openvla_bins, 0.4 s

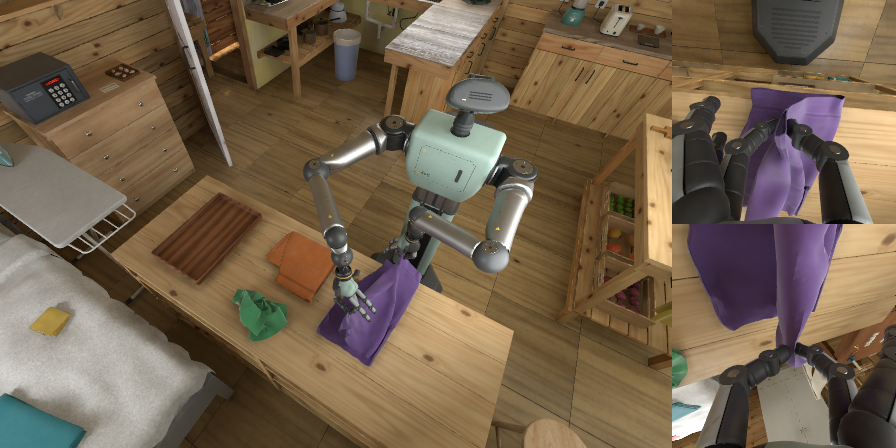R 40 320 1173, 8 90 42, 85 16 -51, 0, tips 0 -1 140, 23 103 128, 0 16 146, -23 105 127. L 298 141 1391, -6 58 81, 86 45 -25, 0, tips 0 8 146, 23 -78 145, 0 -8 148, -23 -78 145. Base. Camera 1312, 2 -60 -80

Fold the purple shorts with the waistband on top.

102 135 163 130 138 114 0 128 128 128 128 128 128 128 128 128 128 128 128 112 132 148 120 136 122 0 128 128 128 128 128 128 128 128 128 128 128 128 128 128 128
